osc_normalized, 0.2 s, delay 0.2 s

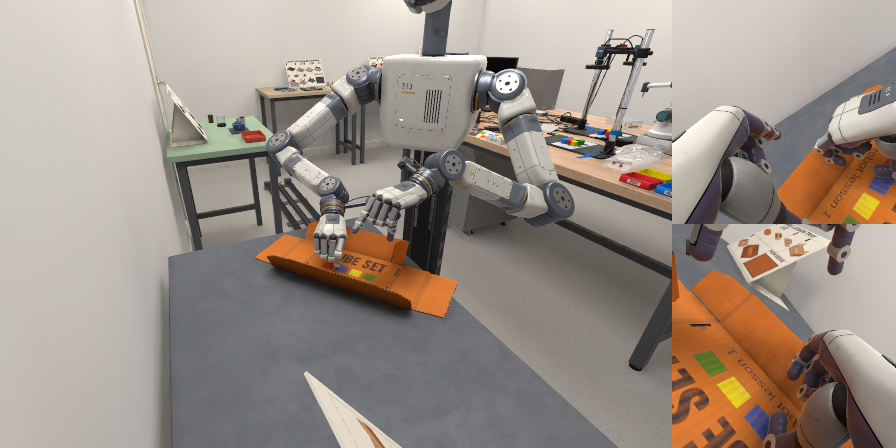R 616 -26 868, 44 21 -87, 78 40 49, 20, tips 17 23 107, 17 72 107, 6 43 74, -10 40 66, -21 39 60. L 584 51 973, 41 -23 -88, -77 43 -47, 70, tips 16 11 123, 15 -102 125, 6 -44 75, -10 -40 66, -21 -39 60. Camera 1233 314 1367, -77 -43 -47, -48 88 -1

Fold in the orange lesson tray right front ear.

[0.000, 0.000, 0.000, 0.000, 0.000, 0.000, 0.30, 0.000, 0.000, 0.000, 0.000, 0.000, 0.000, 0.000, 0.000, 0.000, 0.000, 0.000, 0.000, 0.000, 0.000, 0.000, 0.262, 0.111, 0.001, 0.000, 0.000, 0.000, -0.47, 0.000, 0.000, 0.000, 0.000, 0.000, 0.000, 0.000, 0.000, 0.000, 0.000, 0.000, 0.000, 0.000, 0.000, 0.000]
